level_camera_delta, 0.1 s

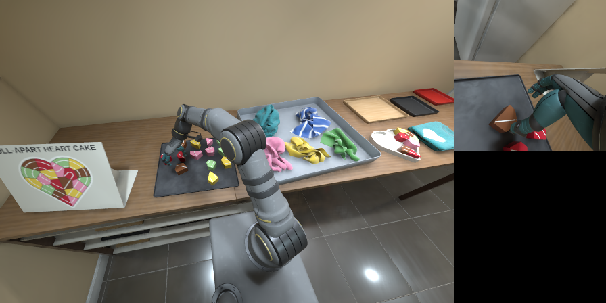R -225 555 392, 0 100 0, -78 0 -62, 63, tips 12 2 105, 18 77 105, 3 78 105. Base. Head -10 52. Camera 677, 0 79 62, 100 0 0

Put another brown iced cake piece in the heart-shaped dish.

R500543502500500500500t500500500i500500500m500500500 B500500500
